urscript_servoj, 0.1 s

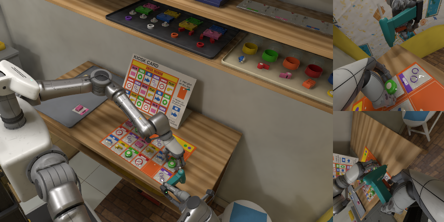R joints -12 73 21 109 132 -82 80, 426 -414 126, -15 99 2, 43 8 -90, 44, tips 14 23 137, 30 103 138, 9 63 128, -14 63 126. L joints 90 8 -86 81 77 -41 21, 571 -296 28, 0 0 -100, -23 97 0, 45, tips 14 -20 134, 26 -81 135, 7 -81 135, -11 -47 60. Torso joints 611. Base. Camera -26 -772 1063, 54 50 -68, 74 -67 9
servoj([-0.2110, 1.2794, 0.3626, 1.8997, 2.3004, -1.4271, 1.3926]) # right
rq_move(148) # right
set_thumb([0.014, 0.023, 0.137]) # right
set_index([0.030, 0.103, 0.138]) # right
set_middle([0.009, 0.063, 0.128]) # right
set_ring([-0.014, 0.063, 0.126]) # right
servoj([1.5715, 0.1336, -1.4956, 1.4093, 1.3356, -0.7187, 0.3598]) # left
rq_move(145) # left
set_thumb([0.014, -0.020, 0.134]) # left
set_index([0.026, -0.081, 0.135]) # left
set_middle([0.007, -0.081, 0.135]) # left
set_ring([-0.011, -0.047, 0.060]) # left
set_torso([0.611])
set_base([0.000, 0.000, 0.0000])

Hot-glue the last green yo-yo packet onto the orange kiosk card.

servoj([-0.2119, 1.2790, 0.3643, 1.9006, 2.3001, -1.4265, 1.3912]) # right
rq_move(184) # right
set_thumb([0.022, 0.066, 0.124]) # right
set_index([0.030, 0.107, 0.136]) # right
set_middle([0.006, 0.048, 0.119]) # right
set_ring([-0.012, 0.048, 0.119]) # right
servoj([1.5627, 0.1317, -1.5005, 1.4067, 1.3259, -0.7133, 0.3599]) # left
rq_move(181) # left
set_thumb([0.014, -0.034, 0.132]) # left
set_index([0.025, -0.074, 0.134]) # left
set_middle([0.007, -0.074, 0.133]) # left
set_ring([-0.011, -0.046, 0.061]) # left
set_base([0.000, 0.000, 0.0001])
